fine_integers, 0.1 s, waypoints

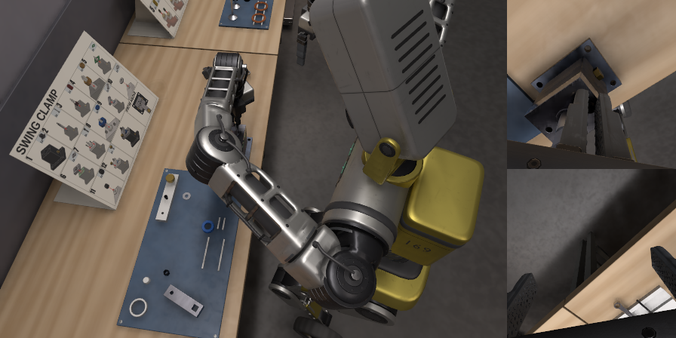R 308 -361 234, 0 0 -100, 25 97 0, 110. L 443 -124 112, 0 0 -100, -52 -86 0, 9. Base. Camera 108 393 898, 24 -44 -87, -90 -44 -2
30845,-36052,23401,-3987,-31150,-34,11000,44259,-12447,11156,-30246,8453,-20,860,0,0,0

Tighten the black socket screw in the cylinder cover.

30900,-36052,23419,-3965,-31136,-61,11000,44018,-12667,11152,-25532,18302,-6,46,37,-15,-4
